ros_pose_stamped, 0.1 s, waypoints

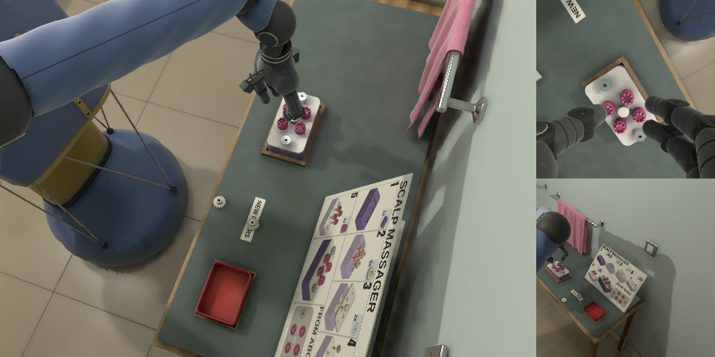R 651 233 181, 0 -1 -100, -90 44 0, 42, tips 0 -33 176, 15 31 178, -15 31 178. Camera 942 -239 1114, -23 30 -93, 87 48 -5
pose: {position: {x: 0.6509, y: 0.2334, z: 0.1810}, orientation: {x: 0.530, y: -0.848, z: 0.003, w: 0.000}}
gripper: {position: 0.0418}
thumb: {thumb_x: 0.0000, thumb_y: -0.0330, thumb_z: 0.1763}
index: {index_x: 0.0152, index_y: 0.0313, index_z: 0.1778}
middle: {middle_x: -0.0152, middle_y: 0.0313, middle_z: 0.1778}

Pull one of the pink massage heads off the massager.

pose: {position: {x: 0.6513, y: 0.2404, z: 0.1758}, orientation: {x: 0.535, y: -0.845, z: 0.001, w: 0.001}}
gripper: {position: 0.0424}
thumb: {thumb_x: 0.0000, thumb_y: -0.0333, thumb_z: 0.1764}
index: {index_x: 0.0152, index_y: 0.0316, index_z: 0.1778}
middle: {middle_x: -0.0152, middle_y: 0.0316, middle_z: 0.1778}
